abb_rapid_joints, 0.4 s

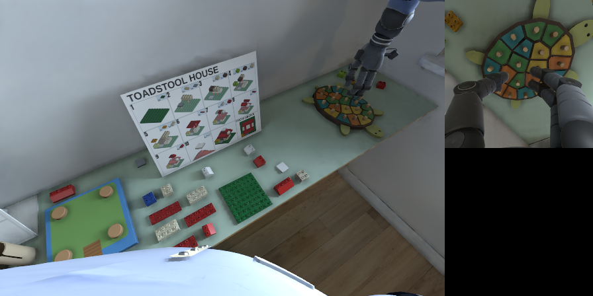R joints 111 36 -124 80 -72 20 -54, 899 -354 95, -1 0 -100, -99 -11 1, 40, tips 0 -33 177, 15 31 179, -15 30 178. Torso joints 608. Base. Camera 128 10 613, 56 13 -82, 22 -97 -1
MoveAbsJ [111.1,35.8,-124.0,80.0,-72.2,20.2,-54.1], vmax, fine, tool0;
g_MoveTo 40.5;
Set_thumb [0.0,-32.5,176.7];
Set_index [15.2,30.6,178.6];
Set_middle [-15.2,30.3,178.1];
Set_torso [607.9];
Set_base [0.0,0.0,0.0];

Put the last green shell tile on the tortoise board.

MoveAbsJ [114.8,35.7,-121.9,86.0,-75.1,21.0,-49.0], vmax, fine, tool0;
g_MoveTo 121.4;
Set_thumb [0.0,-75.9,176.9];
Set_index [15.2,73.9,177.9];
Set_middle [-15.2,74.5,178.4];
Set_torso [608.8];
Set_base [-0.1,0.1,0.0];
